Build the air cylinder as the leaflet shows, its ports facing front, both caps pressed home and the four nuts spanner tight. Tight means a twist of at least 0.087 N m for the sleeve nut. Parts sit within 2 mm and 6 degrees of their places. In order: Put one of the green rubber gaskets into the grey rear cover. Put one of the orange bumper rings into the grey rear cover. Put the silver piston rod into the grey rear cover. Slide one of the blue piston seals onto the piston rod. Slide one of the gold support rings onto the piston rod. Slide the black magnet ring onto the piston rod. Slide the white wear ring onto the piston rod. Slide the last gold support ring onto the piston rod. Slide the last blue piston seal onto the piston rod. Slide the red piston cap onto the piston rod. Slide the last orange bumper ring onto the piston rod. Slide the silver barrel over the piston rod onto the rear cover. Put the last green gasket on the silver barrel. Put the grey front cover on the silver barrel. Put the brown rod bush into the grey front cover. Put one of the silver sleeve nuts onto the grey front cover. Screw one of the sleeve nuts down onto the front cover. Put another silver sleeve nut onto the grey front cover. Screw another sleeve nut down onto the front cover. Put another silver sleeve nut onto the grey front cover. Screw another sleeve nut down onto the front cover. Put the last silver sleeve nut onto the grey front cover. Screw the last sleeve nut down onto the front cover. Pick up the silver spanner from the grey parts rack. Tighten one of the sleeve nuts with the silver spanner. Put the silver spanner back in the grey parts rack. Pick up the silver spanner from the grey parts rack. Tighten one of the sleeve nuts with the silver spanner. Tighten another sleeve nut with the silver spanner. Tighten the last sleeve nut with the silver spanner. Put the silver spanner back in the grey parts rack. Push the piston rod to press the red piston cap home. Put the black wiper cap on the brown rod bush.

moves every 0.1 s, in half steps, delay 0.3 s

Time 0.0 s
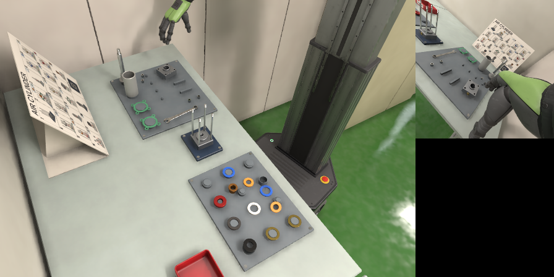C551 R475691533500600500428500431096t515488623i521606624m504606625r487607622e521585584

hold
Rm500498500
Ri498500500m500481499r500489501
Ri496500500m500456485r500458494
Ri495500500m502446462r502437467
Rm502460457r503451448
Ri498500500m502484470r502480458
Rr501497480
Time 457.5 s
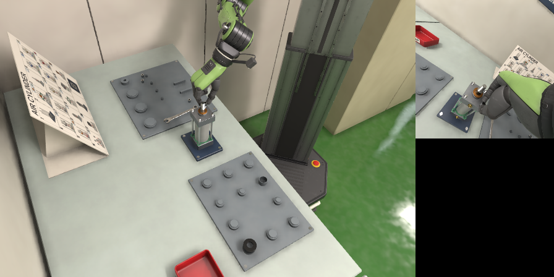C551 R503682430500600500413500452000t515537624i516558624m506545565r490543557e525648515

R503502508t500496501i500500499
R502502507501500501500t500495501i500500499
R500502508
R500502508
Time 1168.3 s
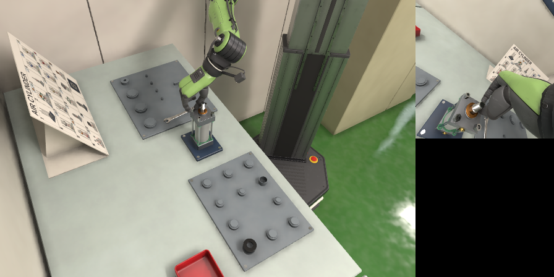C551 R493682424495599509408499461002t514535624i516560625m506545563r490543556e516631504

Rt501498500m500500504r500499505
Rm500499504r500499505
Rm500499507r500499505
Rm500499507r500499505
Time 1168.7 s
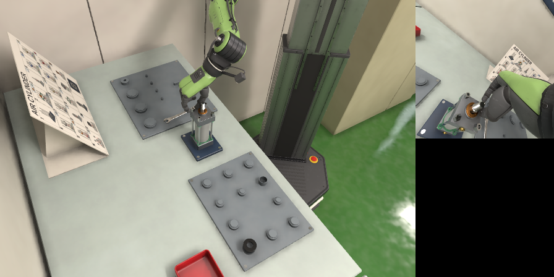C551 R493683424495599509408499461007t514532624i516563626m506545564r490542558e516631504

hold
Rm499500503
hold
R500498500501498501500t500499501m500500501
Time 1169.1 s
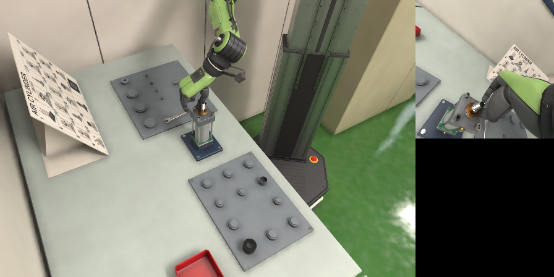C551 R493683424495599509408499461008t515531624i516564626m507543572r490541565e516631505

R500498500503492503500
R501498499504484504500
R501500499506476505500
R501500499507470507500
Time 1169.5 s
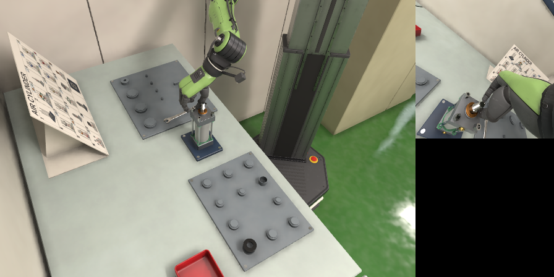C551 R493682424494599510409499458009t515530624i515563626m506543574r490541566e515631505

R503500500509468508500
R504500498509468508500
R504500498509468508500
R504500498509468508500
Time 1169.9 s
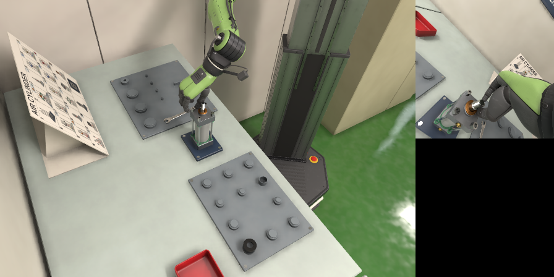C551 R493682424487598514419498441009t515530625i515563626m506543574r490541566e514630507

R503500500510468509500
R503500500509468511500
R503500500509468511500
R504502498509468511500
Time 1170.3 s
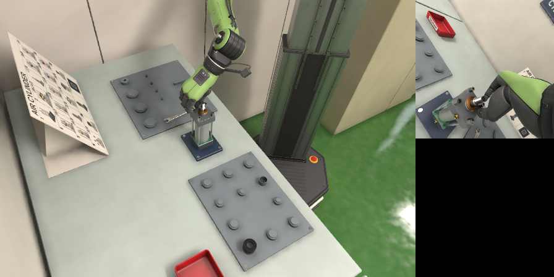C551 R493682424478596517435498424009t515530625i515563626m506543574r490541566e513628509

R504502498509468511500
R504502501509468511500
R504502501508468512500
R504502501508470512500
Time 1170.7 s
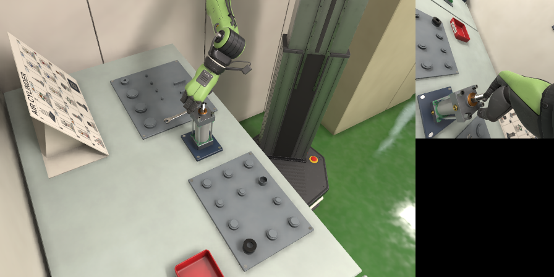C551 R493682424467593516455500411009t515530625i515563626m506543574r490541566e513627511

R504500501508470512500
R504500501508470512500t500502500i500499500
R503502500506474511500t501506499i501494499m500500499
R503504500505482507500t500501500i500499500m500501500
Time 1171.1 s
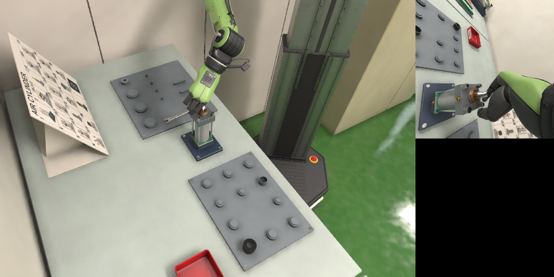C551 R493682424455589513476503403009t515530625i515563626m506543574r490541566e512625514

R501502501502492504500t500501500
Rt500499500m500500501
R500500500500500500500
Rt500504500i500496500
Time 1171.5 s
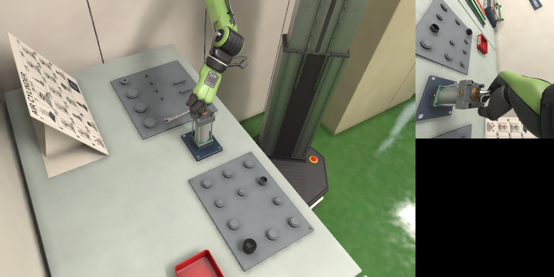C551 R493682424449585510490505401005t515532624i515561625m506544574r490541566e511625515

Rt500503499i500497499m500500499
Rt500508498i501492498m500500497r500500498
Rt500501500i500499500m499500500r500500501
Rt501505499i501495499m499500500r500499500
Rt501509497i502491497m500500497r500500497
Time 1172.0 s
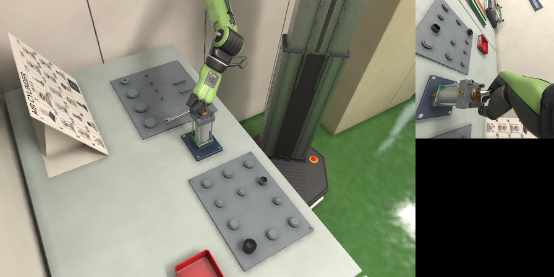C551 R493682424449585510490505401002t515535624i516559625m506544574r490541566e511624515

Rt501512496i502488496r500500497
R500500500499506499500r500500497
R500500500497514495500m500500497r500500497
R500500500495522490500m500500497
R500498500492528488500m500500497r500501497
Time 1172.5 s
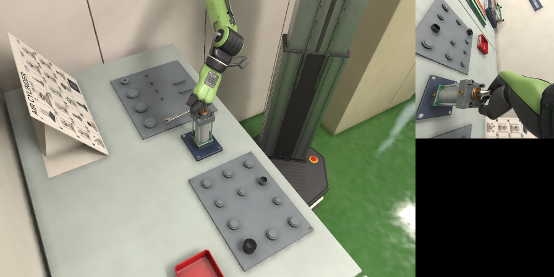C551 R493682424449586510489505401000t515537624i516557625m506544570r490540563e511625515

R497498500491532486500m500500497r500501497
R497498500492532488500
R497498500491532489500t503511497m500500497r500501498
R497498500491532489500
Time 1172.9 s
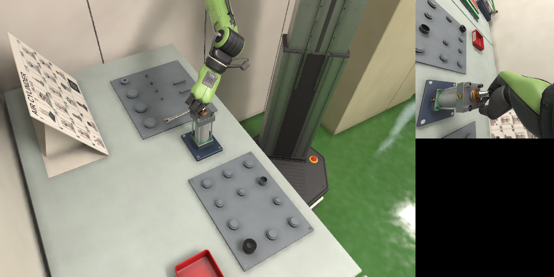C551 R493682424457589514473502404000t514537624i516557625m506544567r490541559e512626513

R497500500491532489500
R497500500491532489500m500501499r500501499
R497498500492532490500
R499500501492532490500
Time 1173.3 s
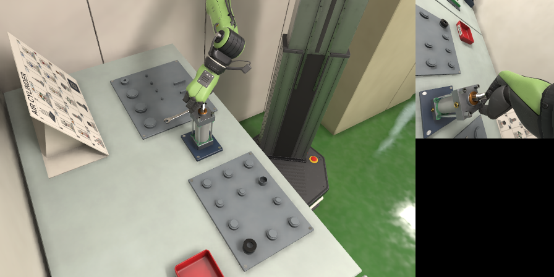C551 R493682424469594516452499413000t515537624i516557625m506544564r490542557e513627511

R499500501491532492500
R499498501491532492500
R497498500491532492500t501509497i502489496
R499498501490532493500
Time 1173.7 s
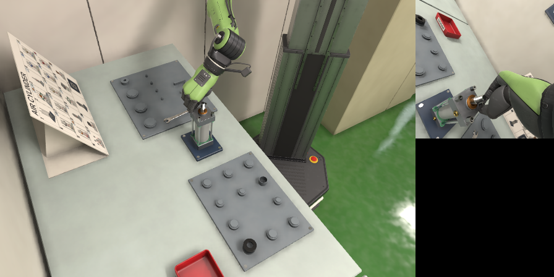C551 R493683424480597516432498426000t515539623i516556625m506545563r490543556e514629508

R499498501490532493500i501491497
R499498501490532493500
R499500501494528495500t501507497i501492497
R500500503496520496500t501505498i501494498
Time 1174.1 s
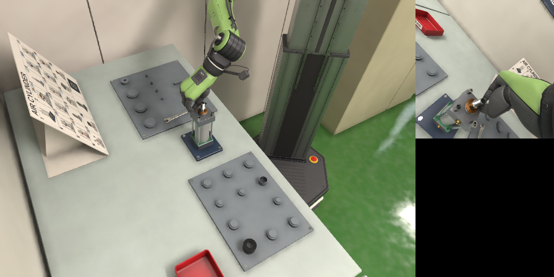C551 R493682424489599513417498444000t515540623i517554624m506545563r490543556e515630506

R500500503497512497500t500502499i500498499
Rt500499500i500501500
Rt500498500i500502500
Rt500497500i499503500
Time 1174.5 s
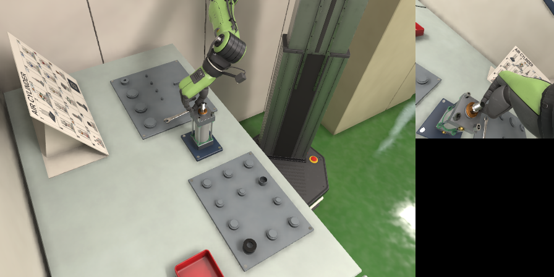C551 R493683424494599510409499459000t514540623i516555625m506545563r490543556e516631504

R500498500t500496501i499504500
Rt500494501i499506500m500499505r500498504
Rt501494501m500497505r500499505
Rm500500505r500499506
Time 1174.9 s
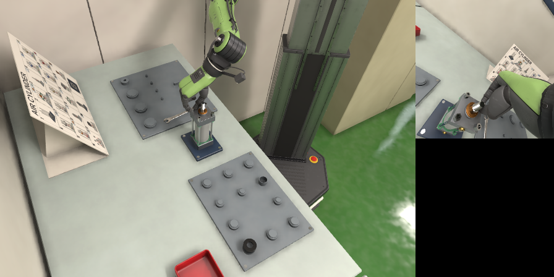C551 R493683425495599509408499461000t514537623i516558625m506545563r490543556e516631504

R500500500m500501504r500499506
Rm500501506
Rt500499500r500499503
hold
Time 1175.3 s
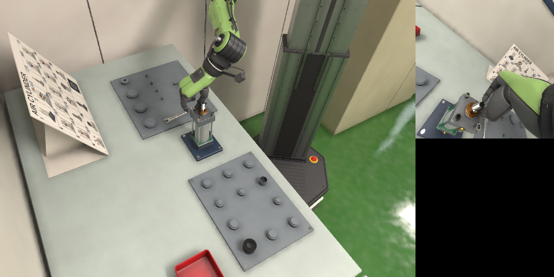C551 R493682424495599509408499461007t515531624i515564625m507543569r490541562e516631504

hold
hold
hold
R500500500501492501500
R501498499504484504500
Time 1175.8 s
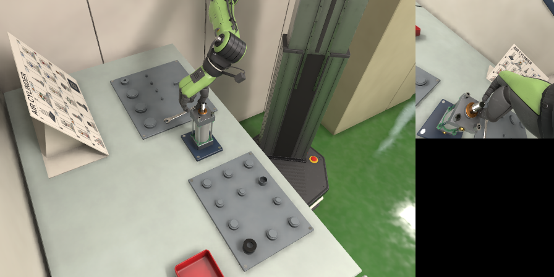C551 R493682424495599509408499461008t515530624i515564625m507544574r490540566e516631504

R501498499507474507500
R501498499507470507500
R501500499509468508500
R503500500509468508500
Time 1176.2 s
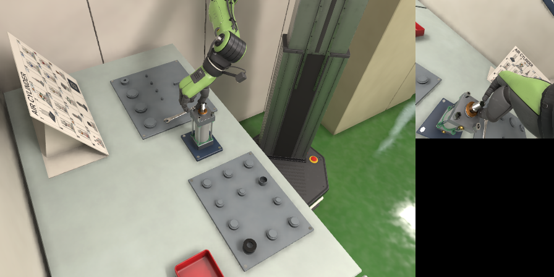C551 R493682424493599511410499456009t515530624i515564625m507544574r490540566e515631505

R504500498509466508500
R504500498509466508500
R503502500510468509500
R503502500510468509500
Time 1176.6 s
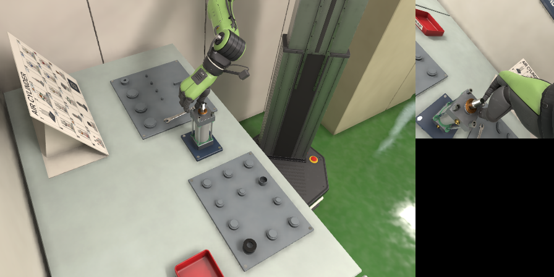C551 R493682424484598515425498434009t515530624i515564625m507544574r490540566e514629508

R503500500509468511500
R504500498508468510500
R506502500508468510500
R504502501509468511500
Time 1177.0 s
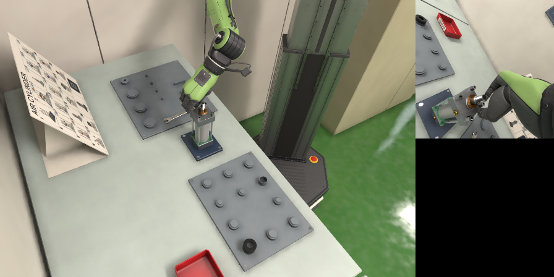C551 R493682424475595517440498420009t515530624i515564625m507544574r490540566e513628510

R503500500509470511500
R503500500508470512500
R503500500508468512500
R504502501508470512500
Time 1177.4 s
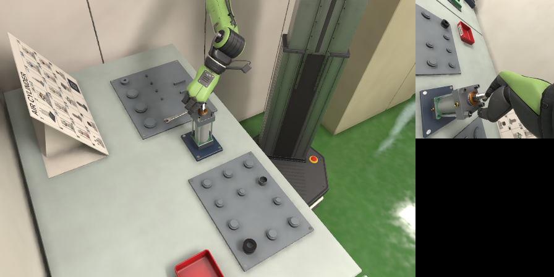C551 R493682424462591515463501407009t515530624i515564625m507544574r490540566e512626513

R504502501508476510500
R504502501505482507500
R501502501502490504500
hold
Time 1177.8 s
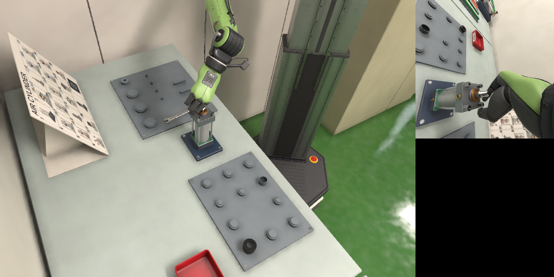C551 R493682424452587511484504401009t515530624i515564625m507544574r490540566e512625515

hold
hold
hold
hold
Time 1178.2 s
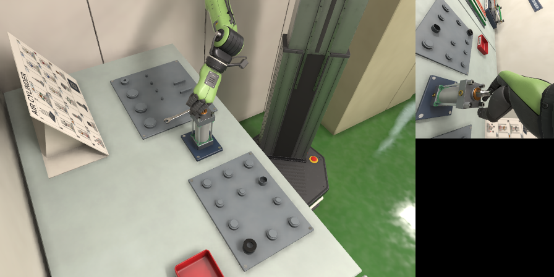C551 R493682424449586509490505401009t515530624i515564625m507544574r490540566e511624515

hold
R501500501
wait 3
Rt500504500i500497500
hold
Rt500504500i500497500
Rt500504500i500497500
Ri500497500
Rt500501500
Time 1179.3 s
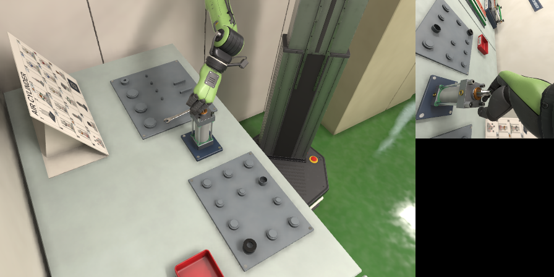C551 R493682424449586509490505401004t515534624i515561625m507544574r490540566e511624515

Rt501503499i501497499
Rt501508497i501492497m500500497r500500497
Rt501512496i502489496
Rt501511496m500500497r500500497
R500500500500504500500m500500497r500500497
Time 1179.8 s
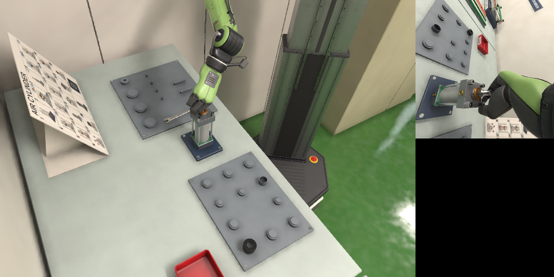C551 R493682424449586509490505401000t515537624i516558625m507544573r490540565e511624515

R500500500498510496500m500500497
R500500497495518493500m500500497r500500497
R499498499494526489500m500500497r500501497
R499498499492530488500
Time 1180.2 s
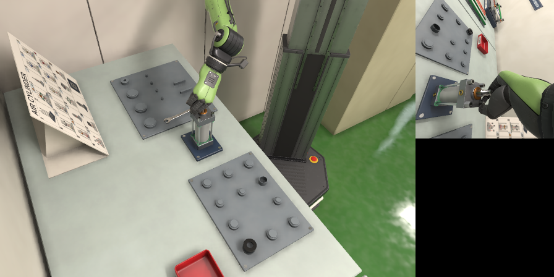C551 R493683424450586511487505401000t515538623i516558625m507544569r490540561e511625515

R499498499491530489500m500500497r500501498
R499498499491530489500
R497498500491532489500m500500497r500501498
R497498500491532489500
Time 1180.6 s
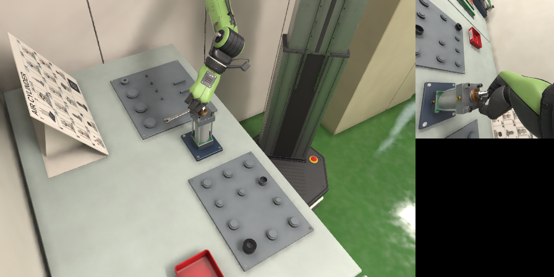C551 R493683424460591515468501405000t515538623i516558625m507544566r490541558e512626513

R497498500491532489500
R497498500491532489500
R497498500491532489500
R497498500491532492500
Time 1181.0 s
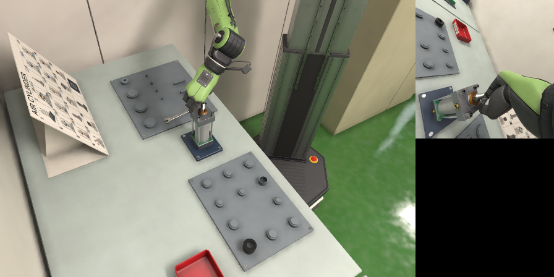C551 R493683424470594516449499414000t515538623i516558625m507544563r490542556e513627511

R496502502492532490500m500501500r500501500
R495508503492534490500
R495506503491534492500
R493506505491534492500
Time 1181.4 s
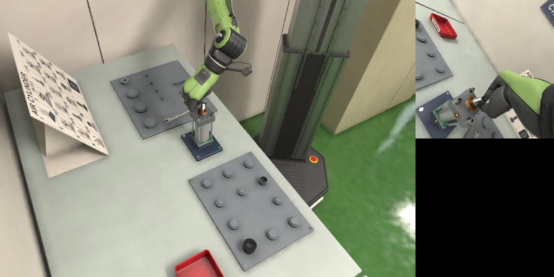C551 R493681424480597515431497428000t516544621i517554624m507544563r490542556e514628509

R495506506493532493500
R497508506493530493500
R495512503494524495500t501502500
R496512502498516496500t501501500i501495498r500500501
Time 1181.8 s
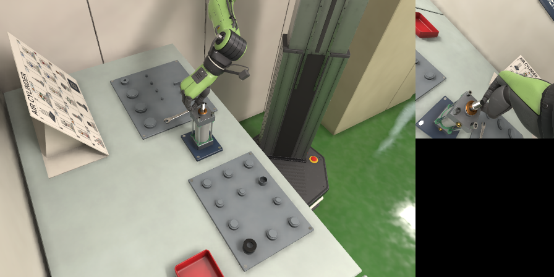C551 R493681424491599511414498449000t515545621i517555624m507545563r490543556e515630506

Rt500495502i499501500m499499504r500498504
R499502499500500500500t500491503i499505502m499499508r500498508
Rt500489503i499506502m500501507r500500507
Rt500489503i499507502m500501504r500499506
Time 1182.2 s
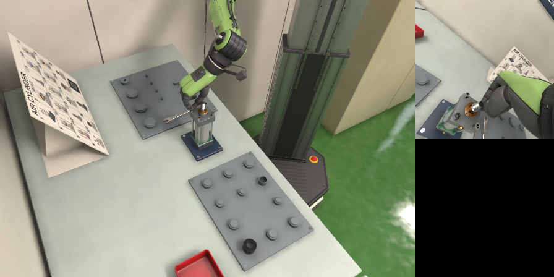C551 R493681424494599509409498458000t515545621i517553623m507545564r490542557e515631505

Rt500494502i499506502m500500502
R500500500t500498501i499503501m500498503
R500492500499498501500t500499500i500501500m500500501
R499480499499494504500m500500502
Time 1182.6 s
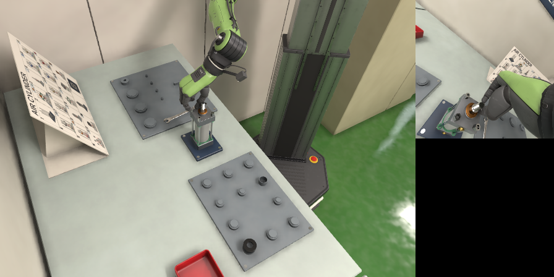C551 R493682424494599509409498458005t515533624i516561626m506545571r490541566e515631505

R493474505500490508500t500497500i500502500m500500501
R484474515503486511500
R480480522502482513500t500497500i500503500
R483490525501476511500
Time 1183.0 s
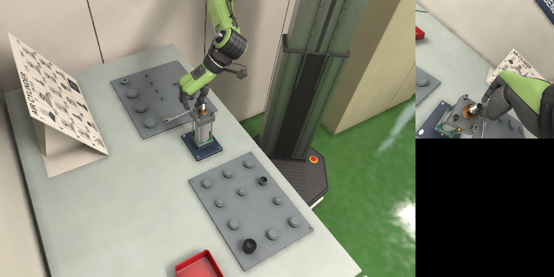C551 R492678424490599508411495455007t515532624i515562626m506544574r490540566e513629506

R487502523500474508500
R487508521502472507500
R487510521503472505500
R490512520504472504500
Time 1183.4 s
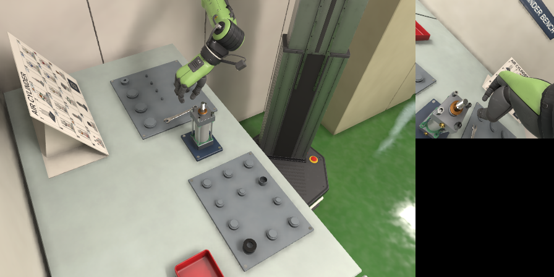C551 R488676429481598507420489441011t515529625i516565626m506544574r490540566e506619513

R491514519504472501500
R494516516504472501500
R494518516504472498500
R494520516504472498500
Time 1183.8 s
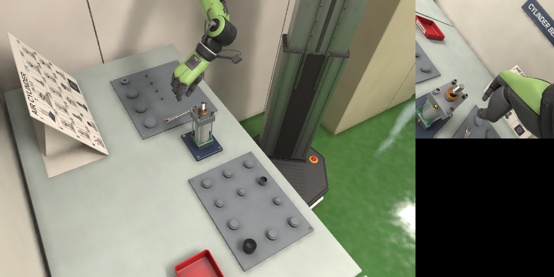C551 R486678433477597506432488428011t515529625i516565626m506544574r490540566e501611517

R496516513503476497500
R499510507
R500502503
hold
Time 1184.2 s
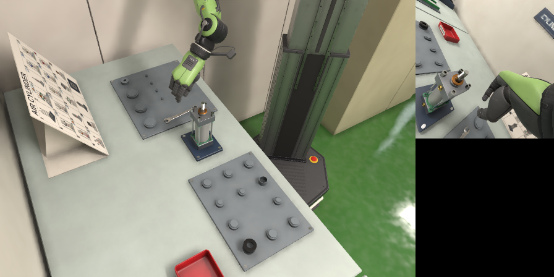C551 R484682436477597504450491414011t515529625i516565626m506544574r490540566e495600519

hold
R497508506503488500500t500498500i499502500
R494516513504478498500t500497500i499503500
R492518517504472496500t500496500i500504500
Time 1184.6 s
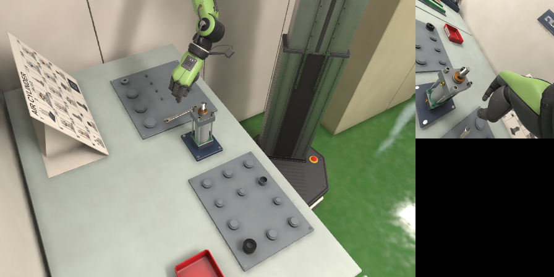C551 R484682436477597504451492413011t515529625i516565626m506544574r490540566e494599519

R494516516505472494500
R494516516505472494500t500497500i500503500
R494516519505472494500t500497500i500503500
R494514519504472493500t501496500i500503500
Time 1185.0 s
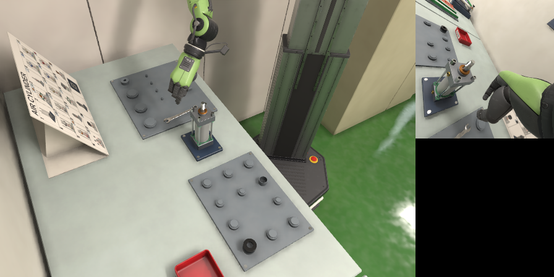C551 R483686439479598503467496406016t515525625i515569626m506544574r490540566e491593518

R494512519504472493500t500497500i500503500
R493510520504472493500t500497500i500503500
R493508520503472494500t500497500i500503500
R494506522503474494500t500497500i500503500
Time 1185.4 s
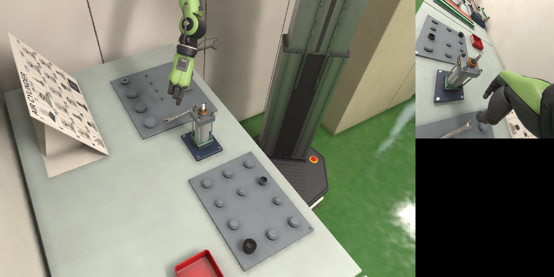C551 R482689443483599502487500401022t515521624i515572626m506544574r490540566e489587516

R494506524503474494500t500497500i500503500
R493504526504472493500t500497500i500503500
R493502526504472493500t500497500i500503500
R492498527501472493500t500496500i500503500
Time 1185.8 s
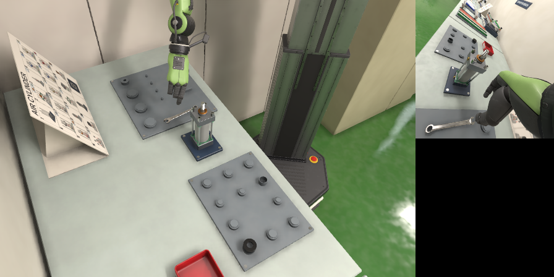C551 R480691448487599501507502400027t515518624i515576626m506544574r490540566e487584514

R492496530501472493500i500503500
R493494532501472493500t500497500i500503500
R493494532501472493500t500497500i500503500
R495492530501474493500t500497500i500503500
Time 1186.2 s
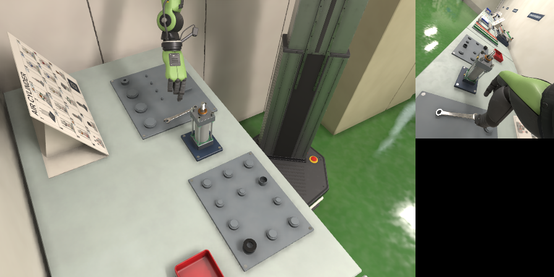C551 R479691453492600500527502404033t515514624i515580626m506544574r490540566e486581512

R494490527501476493500t501496500i500503500
R496490523500482494500i500503500
R497492516500488497500t500498500
R499496510
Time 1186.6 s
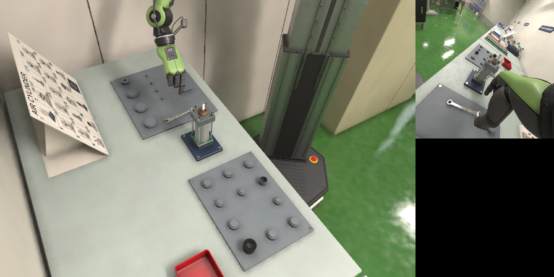C551 R477689459497600499545501411038t515510625i515584626m506544574r490540566e485578510

R500498503500498500500
hold
hold
B500500501
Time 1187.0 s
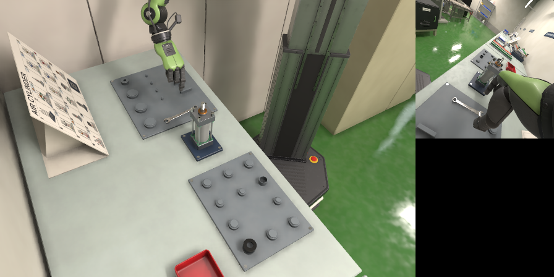C551 R477688462499600499550500414041t515508625i515585626m506544574r490540566e485578509

B500500509
B500500520
B500500527
R501498496 B500500520
R501500499
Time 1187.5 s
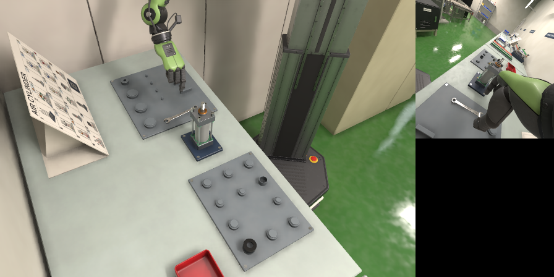C551 R478688459499600499552500415041t515508625i515585626m506544574r490540566e485578506

hold
hold
hold
hold
